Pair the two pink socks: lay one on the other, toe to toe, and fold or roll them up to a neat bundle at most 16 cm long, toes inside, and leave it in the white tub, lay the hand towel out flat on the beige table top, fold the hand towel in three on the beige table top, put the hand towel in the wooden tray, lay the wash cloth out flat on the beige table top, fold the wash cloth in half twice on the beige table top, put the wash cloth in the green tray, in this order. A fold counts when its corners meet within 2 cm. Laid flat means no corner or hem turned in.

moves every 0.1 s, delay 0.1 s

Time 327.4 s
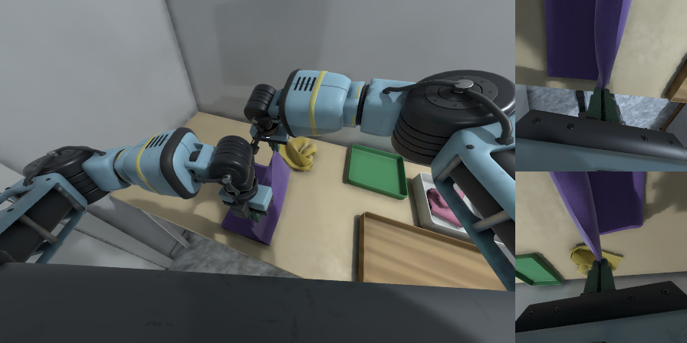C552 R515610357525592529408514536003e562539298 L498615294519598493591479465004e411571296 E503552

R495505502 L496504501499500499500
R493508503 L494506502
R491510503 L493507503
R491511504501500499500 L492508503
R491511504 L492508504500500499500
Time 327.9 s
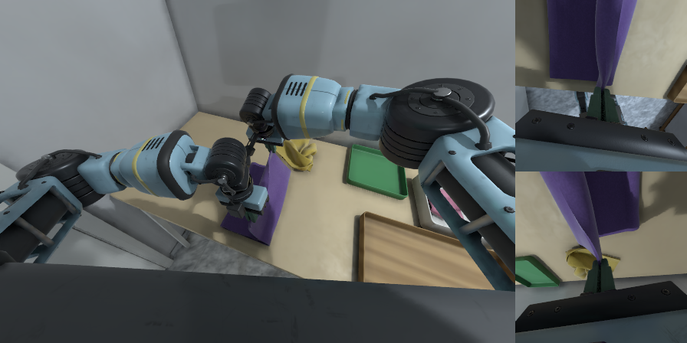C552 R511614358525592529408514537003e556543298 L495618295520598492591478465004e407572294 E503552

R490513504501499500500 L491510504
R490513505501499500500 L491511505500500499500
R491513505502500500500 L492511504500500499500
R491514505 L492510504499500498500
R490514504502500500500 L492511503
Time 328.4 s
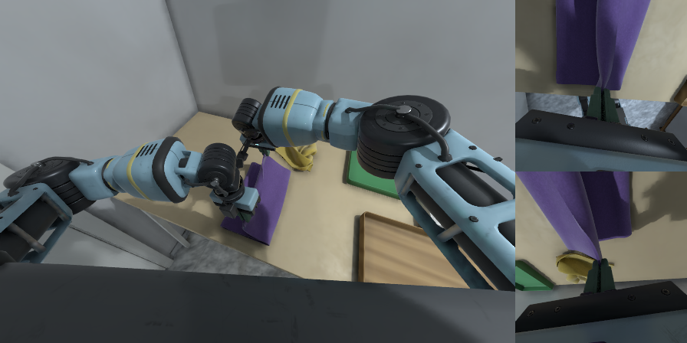C552 R506621361526592531408513536003e549549297 L491624298522597491591477465004e402575291 E503552

R490514503502500501500 L492512502499500498500
R491514503502499501500 L493512501
R493515503502499501500 L494513501
R493515503502500501500 L495512501
R494515503502500501500 L496511502
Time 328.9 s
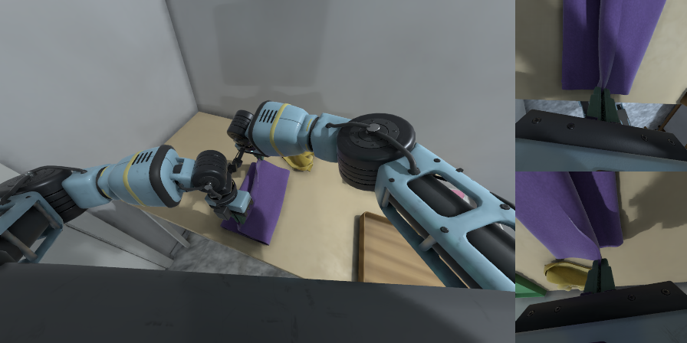C552 R502629362524591534407511536003e543555295 L487630299524597490590474465004e398577288 E503552

R494514503502500501500 L495510502
R495513502502500501500 L495509501
R496511501501500501500 L497507501
R498509501501500501500 L498506501
R499505501 L499504501
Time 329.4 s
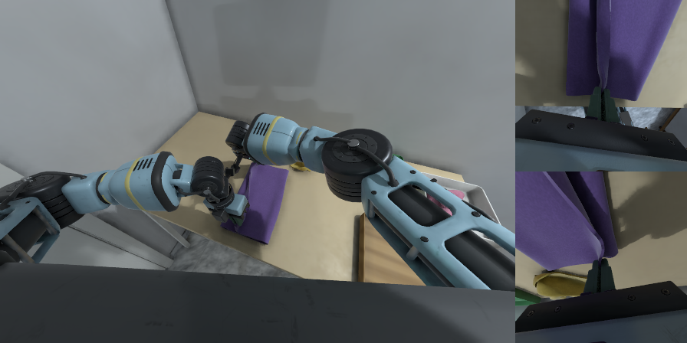C552 R499636363522590536407508537003e540560294 L485635299524597490590474465004e397579286 E503552

R500503501
hold
hold
hold
R498497500500500501515 L499502501501500502515
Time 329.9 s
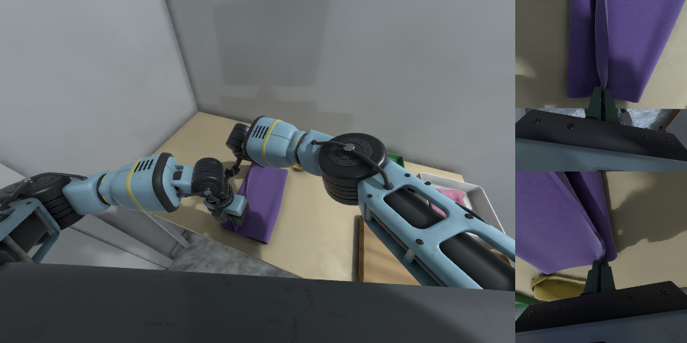C552 R499637364522590537407507537003e539561294 L484636300524597490590474465004e397579286 E503552

R496495500501500502525 L497504501503500505524
R494497501501500503500 L495503502504500510500
R493501502501500504519 L494502503505500513516
R493502502502500504500 L493502503505500514500
R494502503502500505508 L492502503505500513508
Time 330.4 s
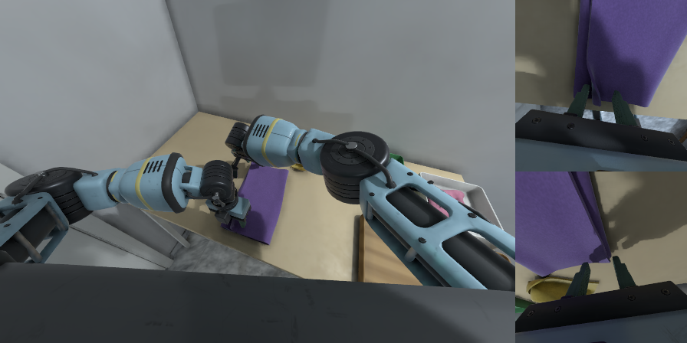C552 R496637364517591539407502537042e540560294 L482638300508600497593491464042e401578289 E503552

R493501503503500508500 L492501503505500513500
R492501503505500511500 L492500503505500513500
R493499502505500512500 L492499504505500512500
R495498502504500511500 L491498503504500511500
R496498502502500507500 L490498503
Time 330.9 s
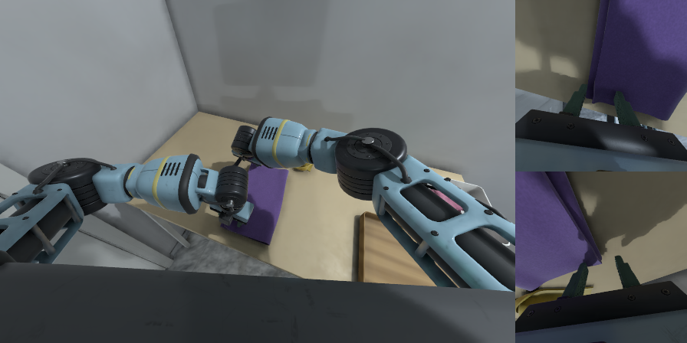C552 R492637366500589546409481536050e548560296 L477637302482598506592519465050e410575294 E503552

R497499502 L490500504501500502500
R496500502 L490501504
R496500502 L491500504
R497499502 L491499504
R497498502 L491498504
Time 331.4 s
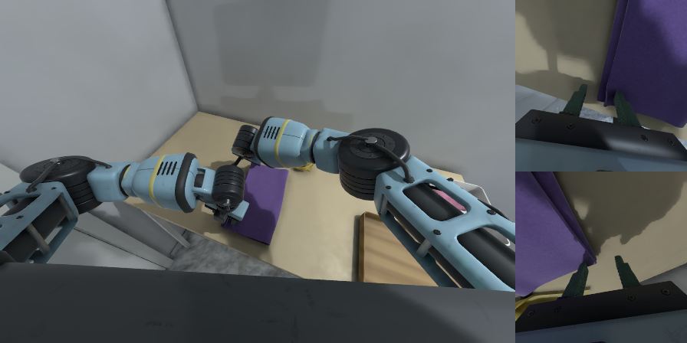C552 R490636367498589546409479536050e547560296 L472637305481598507591521465050e406574293 E503552

R497499501 L491498504
R496499501 L491498504
R495494502500500498500 L491494503499500498500
R494488502499500496500 L493488503499500496500
R502482499498500494500 L499483500498500495500
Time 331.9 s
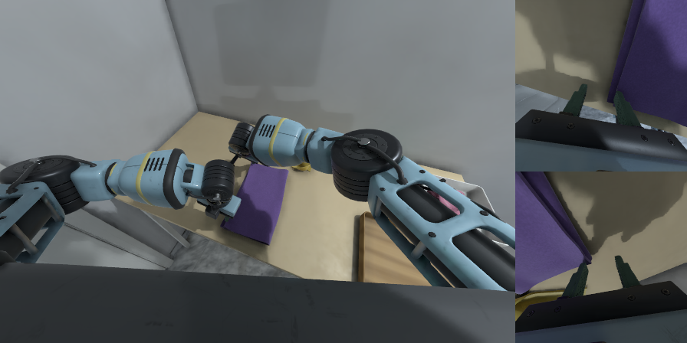C552 R488633368500589545409482536050e543559295 L467634306484598506592518465050e400571291 E503552

R512479495498500494500 L508479495497500494500
R522477492497500494500 L515477493497500494500
R524478490497500494500 L517478494498500494500
R515486493 L511486496
R505495498
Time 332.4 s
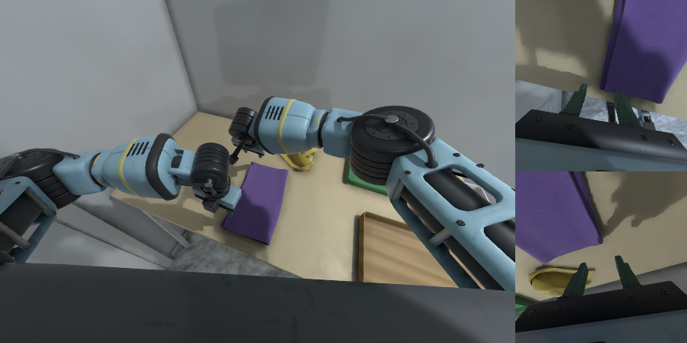C552 R496622364509590542407492537050e551550297 L473623304494600503593507464050e400568292 E503552

R500500500 L500500500
hold
R500500500 L501500500
R503500500 L502500500500501500500 B500500502
R506500500500501500500 L504500501 B500500505
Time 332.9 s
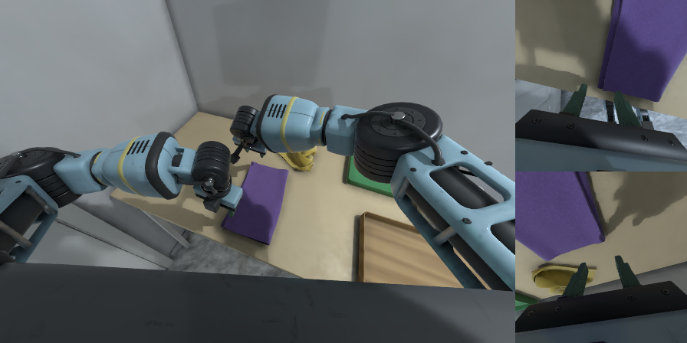C552 R497622364509590542407493537050e551550297 L474623304494600503593507464050e401568292 E503552

R510500500500502499500 L506500502500502500500 B500500509
R514500500500503499500e508494501 L508500502500503500500 B501499512
R517500499500503500500 L510500502500503500500 B501499514
R519500499500503501500 L512500502500503500500 B500499516
R522501499500504500500 L514500502500504500500 B500500519
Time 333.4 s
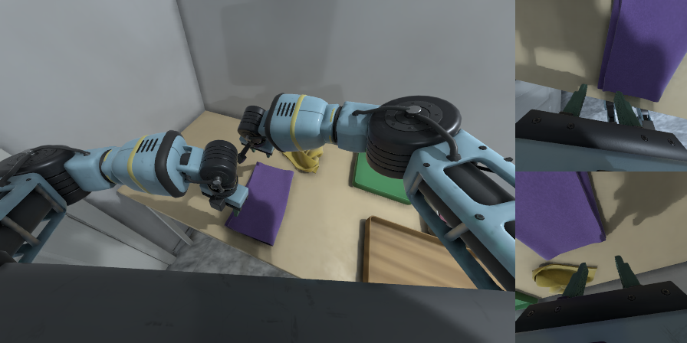C552 R505622364512590541409493541050e557547298 L478623305494600503591507459050e405568294 E503552

R523500498500504500500 L514500502500504500500 B500500521
R523500497499505500500 L514500502500505500500 B501499521
R525500497499505500500 L515500502500505500500 B501499522
R525500497500505500500 L516500502500504500500 B501499522
R523500497500504500500 L515500502500504500500 B500499521
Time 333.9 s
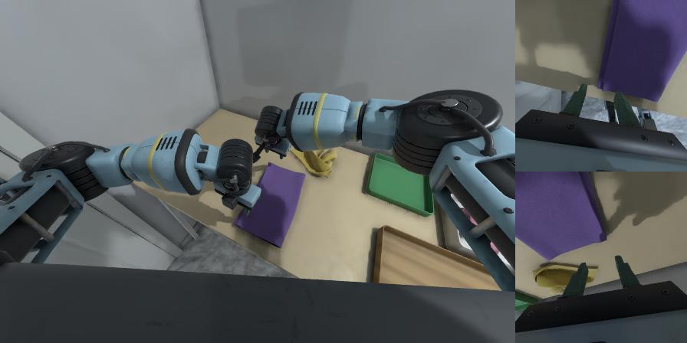C552 R518622362515590540413493549050e568545298 L486623306494600503587507452050e413568297 E503552

R521500496500504500500 L514500501500504500500 B500499520
R520500496500504500500 L513500500500504500500 B500500518
R518500497500503500500 L511500500500504500500 B500500516
R515500497500503500500 L509500501500503499500 B501499513
R511500497 L507500500 B501499510
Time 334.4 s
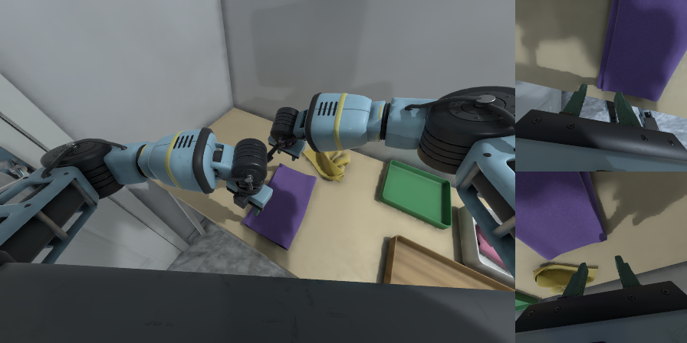C552 R528622361518590539416493554050e576544297 L493623306494600503584507446050e419568299 E503552

R508501499500501500500 L505500500500501500500 B500500507
R503501499
L500500500
hold
hold
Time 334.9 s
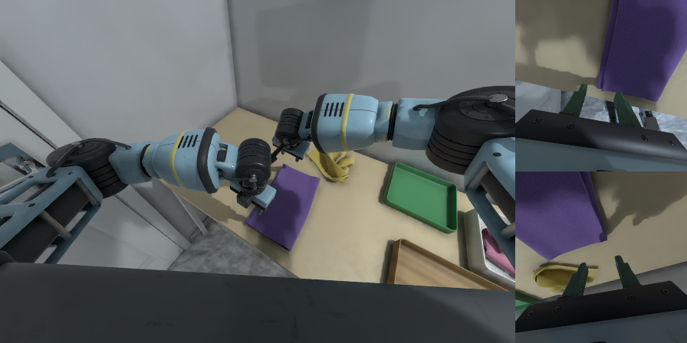C552 R530622360518590539417493556050e578543297 L494623307494600503583507445050e421568299 E503552

hold
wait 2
R501500500500501500500 L500500500500499500500
R501500500499502501500 L500501500500498500500
R501501499499504501500 L501501499500496499500
R502502499499506501500 L502501498500494498500
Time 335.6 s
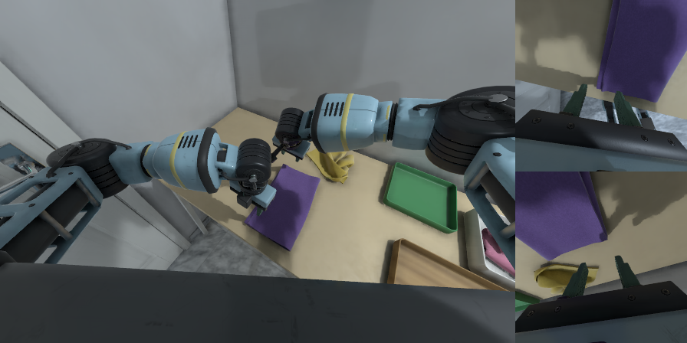C552 R531622360518591538419492558050e578544297 L494624306494600503584507447050e420569299 E503552

R503503498498507502500 L503501498501492498500
R503503498497509503500 L503502497501489498500
R504504498496512503500 L504502496500487498500
R503504497496514504500 L504503496500485497500
R504504496496515504500 L505504496501484497500
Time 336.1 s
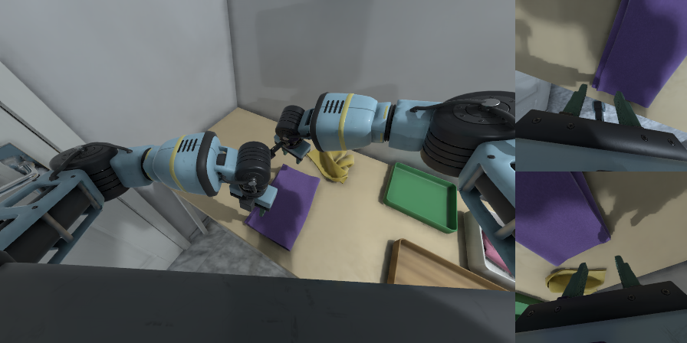C552 R532624359520593529431492572050e577546297 L496624305498600503593503465050e420571298 E503552

R505504496496516504500 L506504496501483497500
R504504497495516504500 L506504496501483496500
R505504497495516504500 L506504496501483496500
R505504496495516504500 L505503495501483497500
R505504497496516505500 L506503495501483497500
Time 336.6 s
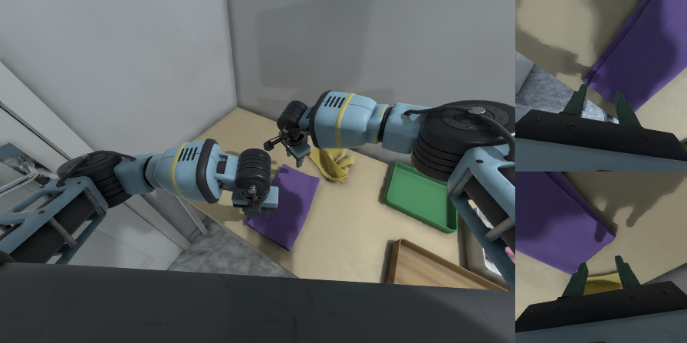C552 R534626357520597516453495588050e576549297 L499626303503600505600498493050e421575297 E503552

R504504497496517505500 L506504495501482496500
R504505497495517504500 L506504495501482496500
R503505497495516504500 L505504496501483496500
R504504496495516504500 L505504497501483496500
R504504496496516504500 L505504497501482497500
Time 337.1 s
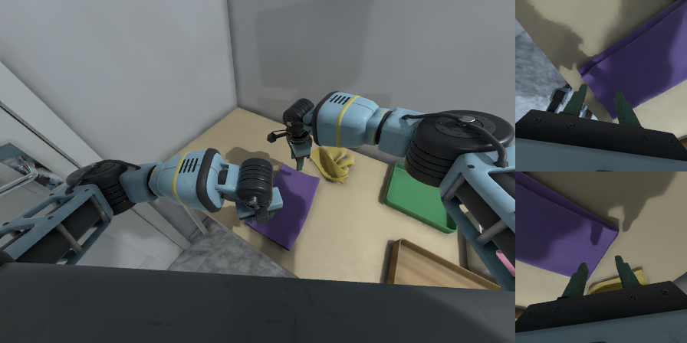C552 R537629355514599501486501599050e576553297 L502629300508599509595490530050e421581295 E503552

R504504497496516504500 L505504496501483497500
R504505497495516504500 L505504496501483496500
R503505496495516505504 L504504497501482496504
R503505496496516505500 L505504496500482497500
R504504497496516504500 L506504496500483497500
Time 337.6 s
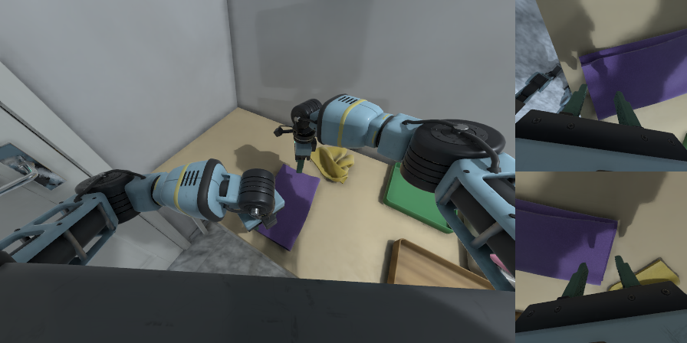C552 R539631353504599489517510598054e577557296 L505631298510599513579484560054e423586292 E503552

R503502498496516504500 L505504496501484497500
R503502498496515504500 L504504496501485497500
R503502498496512503500 L504503497501487497500
R502502499497510503500 L504503497501489498500
R501501500498509502500 L503502498501491498500
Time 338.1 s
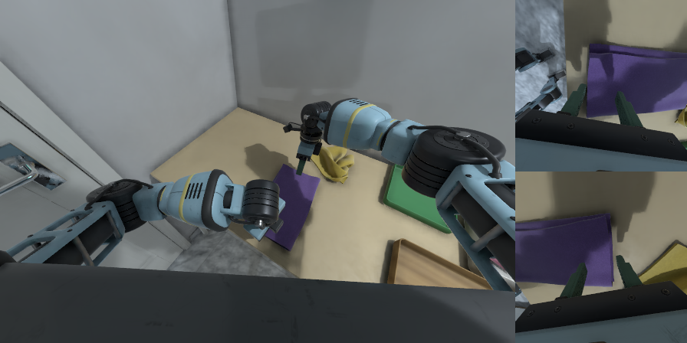C552 R540633352494598483540518590054e579559296 L507633296511598517560479578054e425590290 E503552

R502501499498507502500 L503502498500493498500
R501501499498504501500 L502501499500495499500
R500501500499502501500 L501500499
R499501500 L500500500500499500500
L500500500
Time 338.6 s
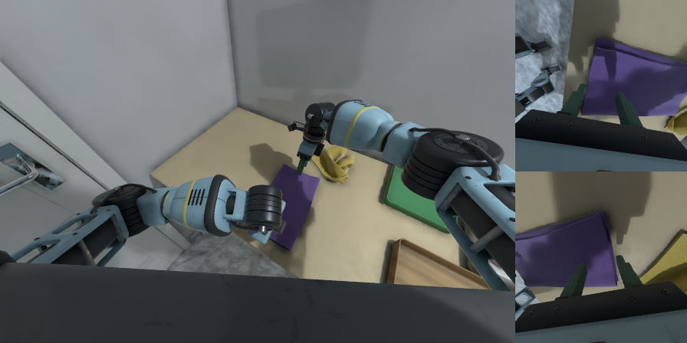C552 R541633352489597480549523584054e579560295 L509633296511597519549478584054e426592289 E503552

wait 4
R501499500
hold
hold
hold
R499502499 L500502500
R499505498501500499500 L500504501499500500500
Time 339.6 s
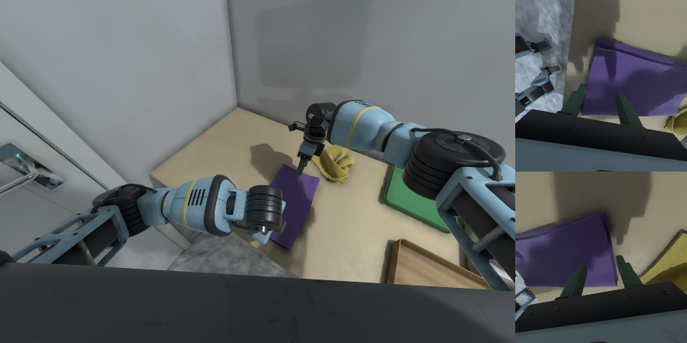C552 R541633352489597480549523584054e580560295 L509633296511597519549478584054e427592289 E503552

R500508497502500499500 L500507501498500501500
R500509497502500499500 L501510501498500502500
R500511498502501499500 L501512500
R500512499 L500513500499500500500
R500511499501500499500 L500512499499500500500
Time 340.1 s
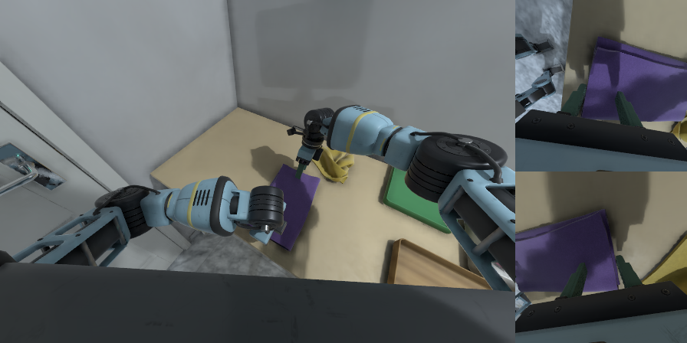C552 R541638350490598483550519585054e581562294 L509638296510598517550481585054e427594288 E503552

R499510499 L500509500
R499507500 L500506500
R500505500 L500504500
L500502500
L500501500
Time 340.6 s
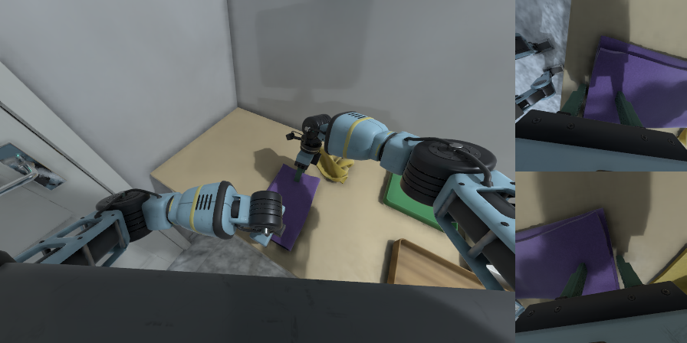C552 R541642350491598484550518585054e580564294 L509642296510598516550481585054e427595287 E503552

hold
hold
R499501500499500501495 L500501501500500500496
R499502499 L500501502501500499500
R499502498498500501495 L501501502502500499495
R499501498498500501500 L501500502502500499500
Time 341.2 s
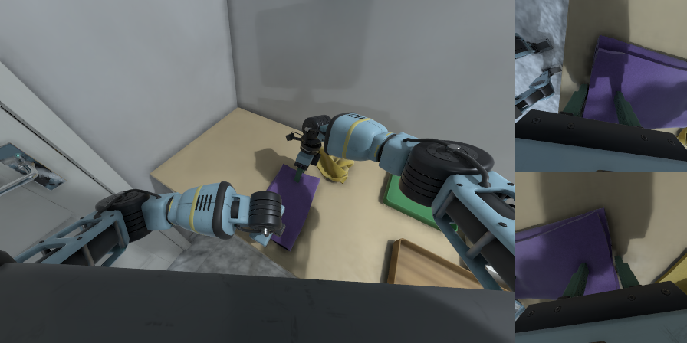C552 R540642350489598482549521584044e580565294 L509643297510598518549479584045e427595287 E503552

R499501498498500501496 L501500503502500499495
R499501497498500501500 L501500503502500499500
R498500498498500501495 L502500503502500499495
R498500498497500502500 L502500503503500498500
R498500498497500502495 L501501503503500498495
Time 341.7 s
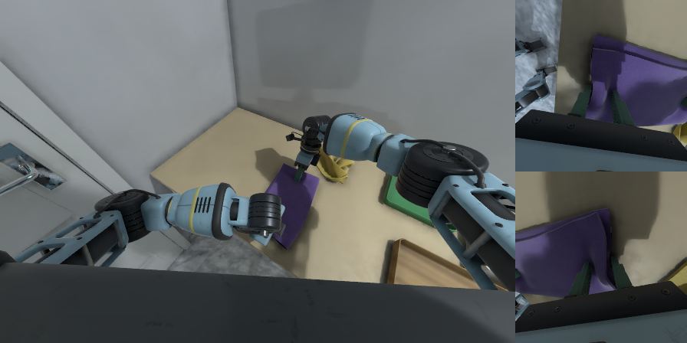C552 R540642349487597478549526583035e578565294 L510642298513597522549474583035e426595287 E503552

R498500498497500502500 L501501502503500498500
R499500498497500502496 L502500502503500498496
R499500498496500502500 L502500503504500498500
R499500498495500502495 L502500503505500497495
R498500498495500503500 L502501503505500497500
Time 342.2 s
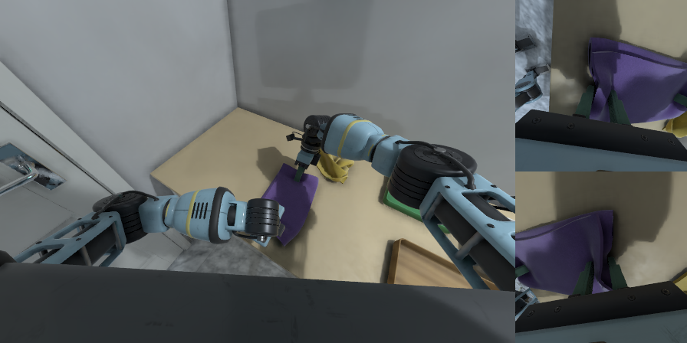C552 R539642347483594471548534581022e574567295 L511642300517594529547466581023e424596286 E503552

R498501498497500502495 L501501502503500498495
R498501498498500501500 L501500502502500499500
R499500498499500501495 L501500502501500500495
R499500497 L501499502500500500500
hold
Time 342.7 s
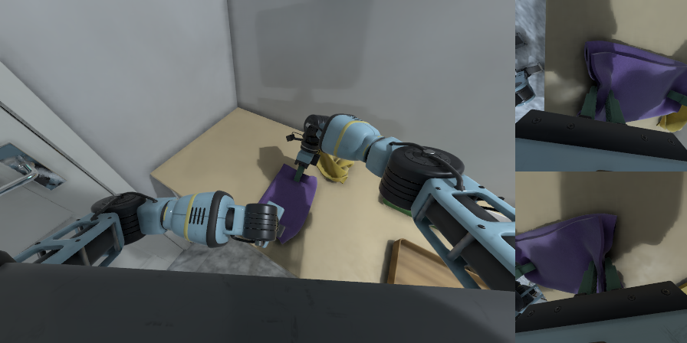C552 R538642346481593467547538580015e573568295 L511642300519593533547462580016e424596286 E503552

hold
L500501501500500500497
R500500500500500500495 L501501501500500500495
L501500501500500500505
R500500500 L501500500500500500505
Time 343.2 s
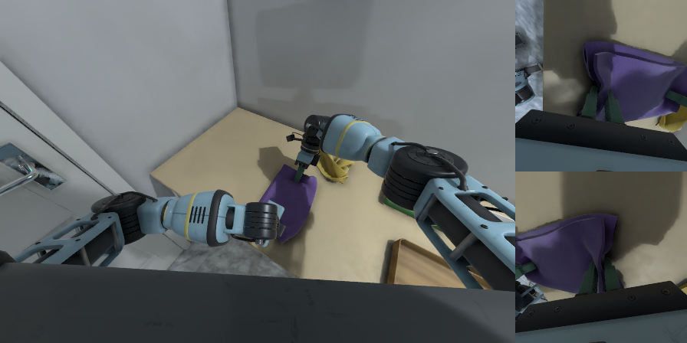C552 R538642346481593467547538580013e574568295 L512642301519592533547462580014e424596286 E503552

hold
R500500500500500499496 L500501500499500500505
hold
R499500500500500500505 L500501500500500501505
Le501504497
hold
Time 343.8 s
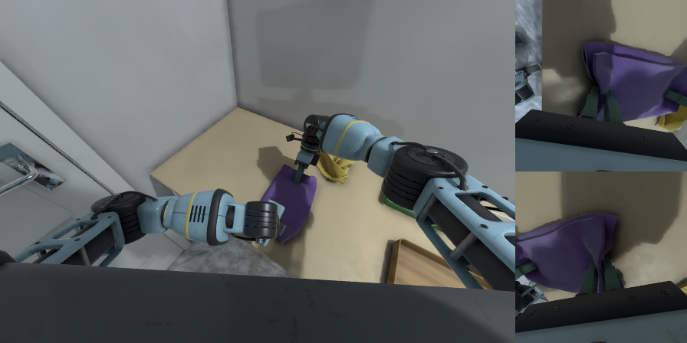C552 R538642346481593467547538580012e573568295 L512641301519592533547462580012e425596286 E503552

R500501500
hold
L500502499499500500500
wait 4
R500499499 L500500500
R500498499 L500498501
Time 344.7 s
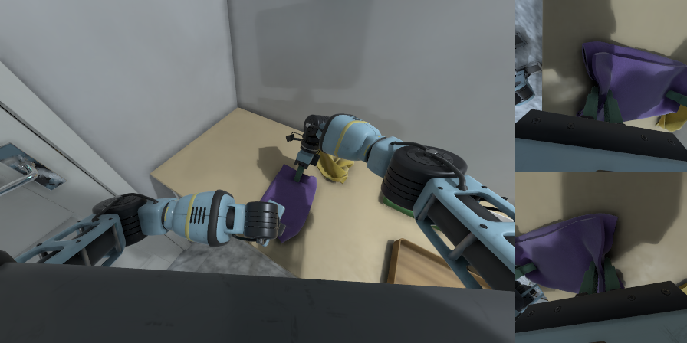C552 R538642346481593467547538580012e574568295 L512641301519593533547462580012e424597286 E503552

R499495498 L501494502
R498491497 L502491503500500500505
R498487496 L502487504
R497484496 L502485504
R497482497500500500505 L502483504
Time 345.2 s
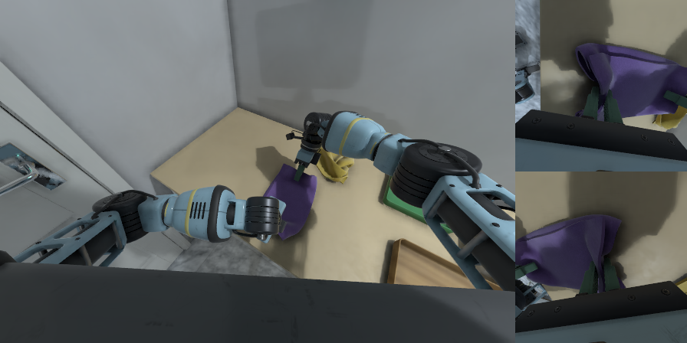C552 R537637344481593468547537580012e579564295 L512637303519593532547462580011e425594288 E503552

R498481497 L502482504
R498479498 L502481503
R499479499 L501480501
R498479499e505485501 L500478501
R498478498 L500477500
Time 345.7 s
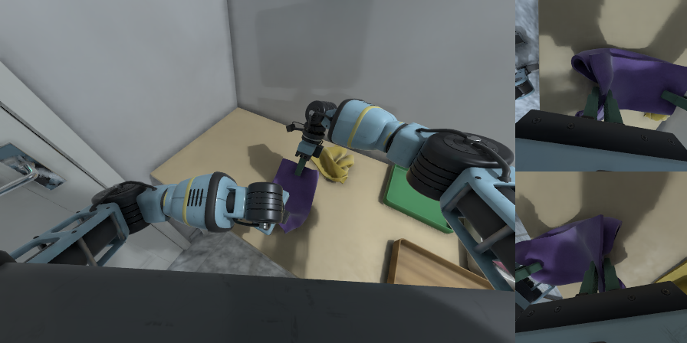C552 R536627343481593468547537580012e582560295 L513627304519593533547462580011e427591290 E503552

R499477499 L500476500
R500476500 L501476500e503482510
R500478500 L501478501e501476512
R500482500 L499482501
R501488500 L499487501
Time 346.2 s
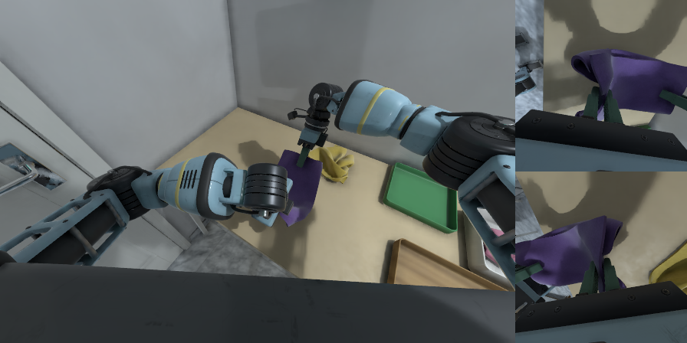C552 R535615343481593468547537580012e585552295 L513615304519593533547462580011e428582295 E503552

R501492500 L500492501
L501496501
L500499500
hold
hold
L500500500
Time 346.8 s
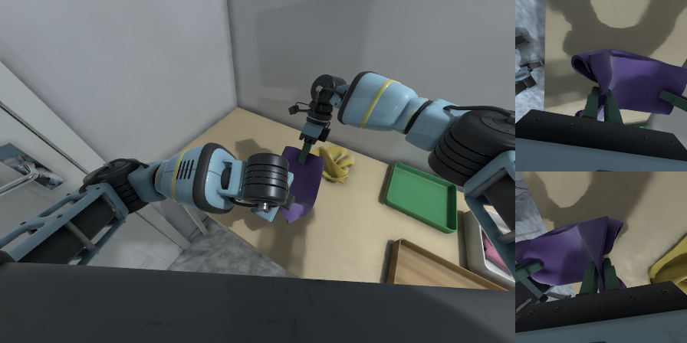C552 R536611343481593468547537580012e585550295 L513611304519593532547462580011e429580296 E503552

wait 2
B500500499
B500499494
B499496485
B498494474
B497491463
B496489454
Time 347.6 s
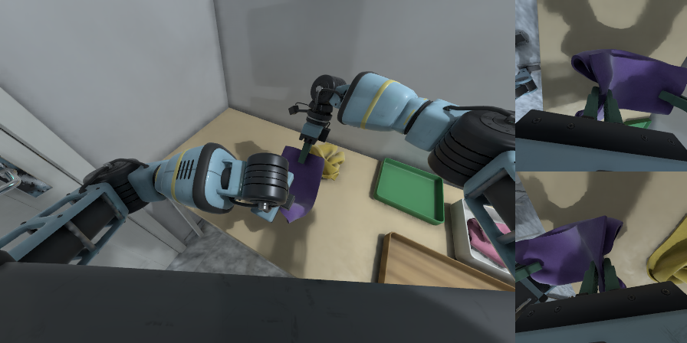C552 R536611343481593468547537580012e584550296 L513611304519593532547462580011e427580295 E503552

B495488446
L500500500500500500505 B494486439
B494485433
B494484429
B493483425
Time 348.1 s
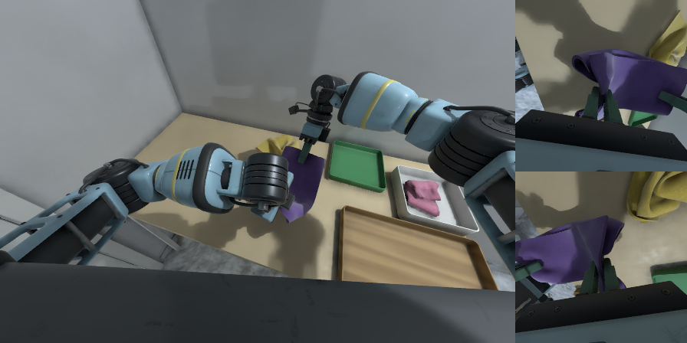C552 R536611343481593468547537580012e585550295 L513611305519593532546462580011e429580296 E503552

B492482422
R500499499 B492482421
B493482421
B493483424
L500500500 B494484428
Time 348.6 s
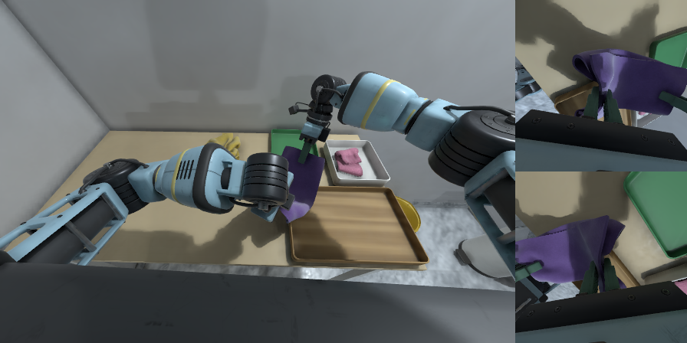C552 R536611343481593468546537580012e585550295 L513611305519593532546463580011e429580296 E503552

B494485433
B494486439
L500500500500501500505 B495488446
B496490454
L499500500 B497492463
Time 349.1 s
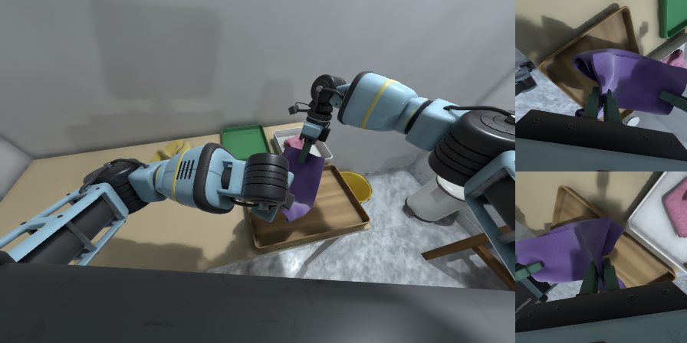C552 R536611343481593468546537580012e585550295 L513611305519593532547462580010e429580296 E503552

R499500500500500500505 B498494472
B499496483
hold
hold
R499500500499501499500
